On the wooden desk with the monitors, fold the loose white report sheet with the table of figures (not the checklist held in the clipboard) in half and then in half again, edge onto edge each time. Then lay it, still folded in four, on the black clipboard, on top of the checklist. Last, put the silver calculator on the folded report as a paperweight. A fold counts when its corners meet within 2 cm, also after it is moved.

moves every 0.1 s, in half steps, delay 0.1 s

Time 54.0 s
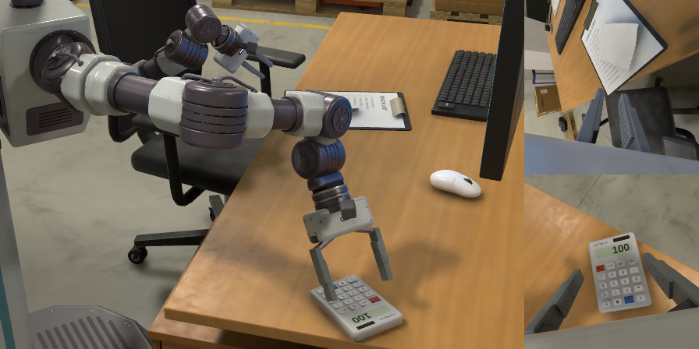C530 R542720531529580448412500452104e481637535 L505703734566567534441574468024e413711728

L448470597
L448472597e497502502
L452474592
L469482561
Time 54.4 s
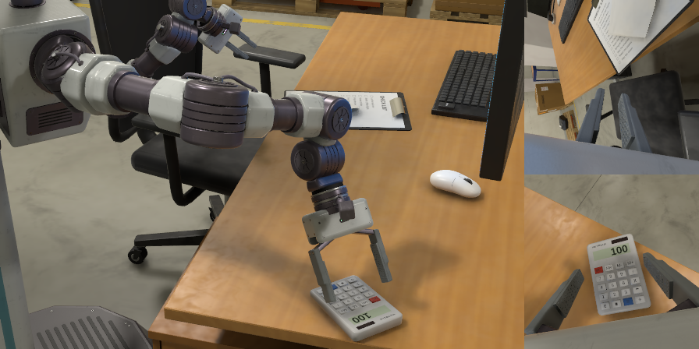C530 R542720531529580447412500452104e481637535 L496698750566567534441574468024e410714727

L485490529
hold
hold
hold
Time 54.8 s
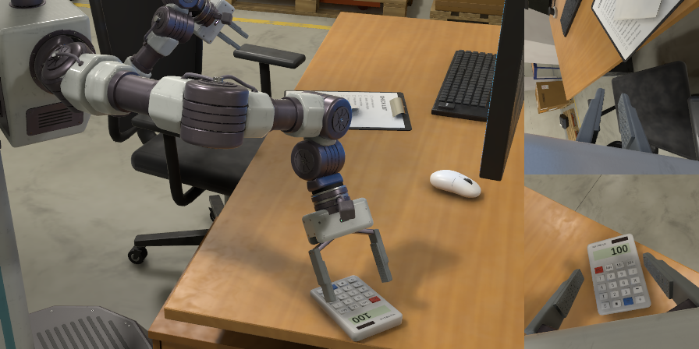C530 R542720531529580447412500452104e481637535 L491695761566567535441574468024e410714727

R497504500
R496510498
R496516495
R495514496
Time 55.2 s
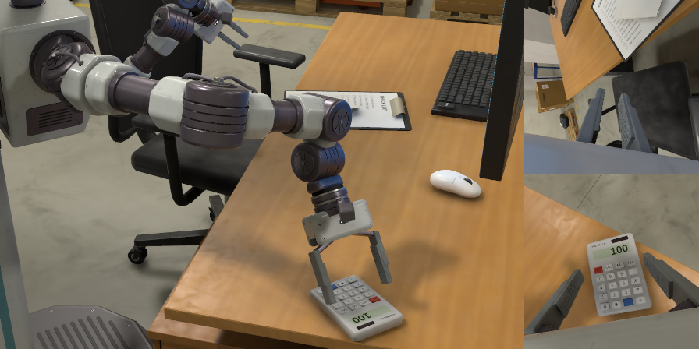C530 R542721531529580447412500452104e481638535 L491695761566567535441574468024e410714728

R496514498
R497514500
R497514500
R496514501e504514502
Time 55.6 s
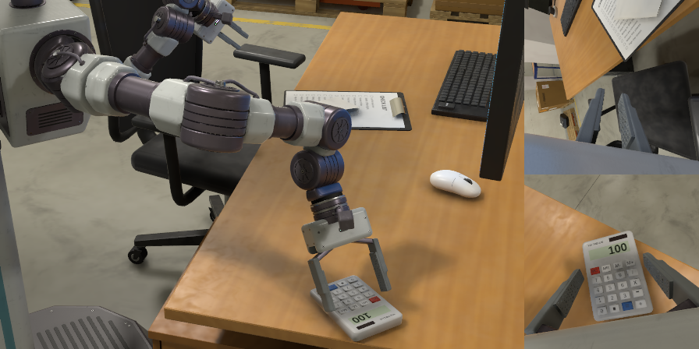C530 R542724530529580447412500452104e482639535 L491695761565567535441574468024e410714728

R497512502
R497512500
R498506501
hold
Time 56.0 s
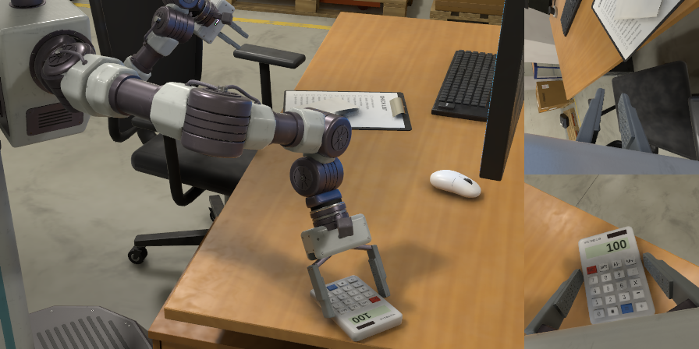C530 R541727530529580447412500452104e482641535 L491695761565567535441574468024e410714728

hold
hold
R497498500500500500484
hold
hold
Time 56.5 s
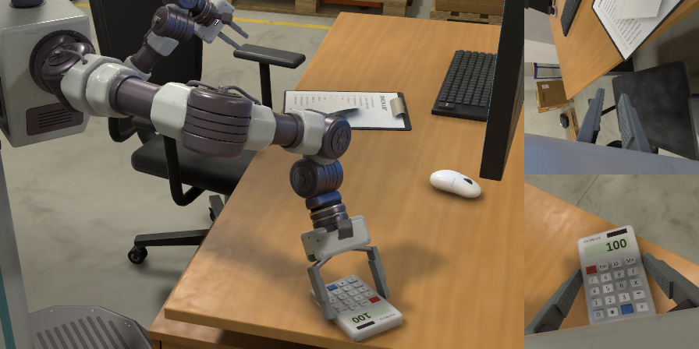C530 R542728530529580447412500452104e482641535 L491695761566567535441574468024e410714728

hold
R498498501
hold
hold
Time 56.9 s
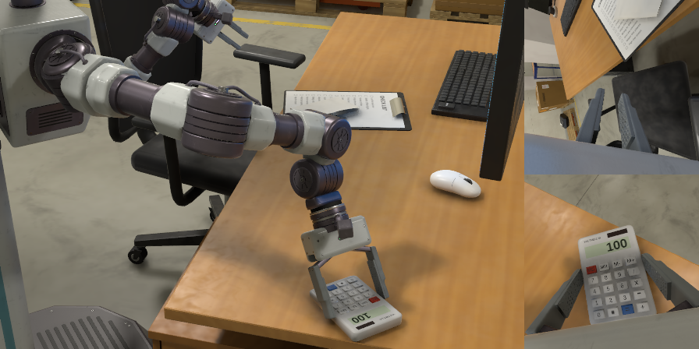C530 R542728530529580447412500452099e482641535 L491695761565567535441574468024e410714728

hold
R497484500
R498470504500498500500
R499458526500486500500
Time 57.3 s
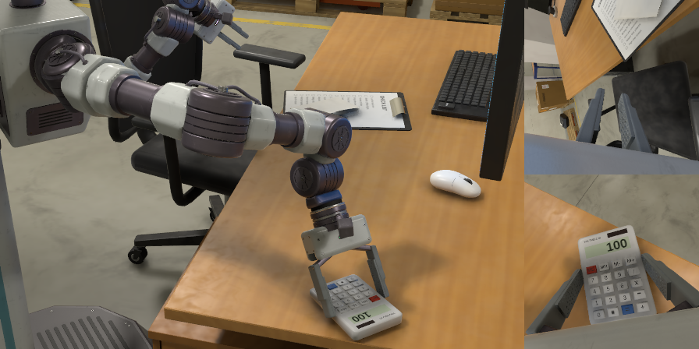C530 R542727530529580447412500452099e482641535 L491695761565567535441574468024e410714728

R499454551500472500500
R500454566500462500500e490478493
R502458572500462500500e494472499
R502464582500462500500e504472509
